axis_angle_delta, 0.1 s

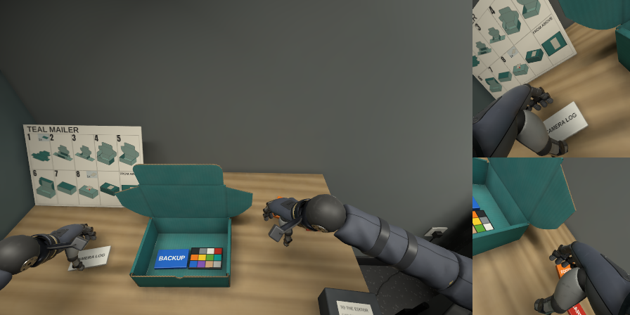R 480 -106 970, 0 0 -100, 88 47 0, 76, tips 15 1 124, 21 92 126, 4 93 126, -12 93 122, -27 93 108. L 432 450 908, 0 0 -100, -98 -21 0, 75, tips 15 -2 125, 21 -91 125, 4 -92 125, -13 -92 121, -28 -93 108. Base. Camera 135 2 1521, 77 2 -64, 3 -100 0

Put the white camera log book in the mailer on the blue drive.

right position: 2.2 -2.3 -0.5; rotation: -0.01 0.00 1.00 7.0; gripper: 7.6; thumb: 0.0 0.0 0.0; index: 0.0 0.0 0.0; middle: 0.0 0.0 0.0; little: 0.0 0.1 -0.1
left position: 0.0 0.0 0.0; gripper: 7.5; thumb: 0.0 0.1 0.0; index: 0.0 -0.1 0.0; middle: 0.0 -0.1 0.0; ring: 0.0 0.0 0.0; little: 0.0 0.0 0.0
base: 0.0 0.0 0.0
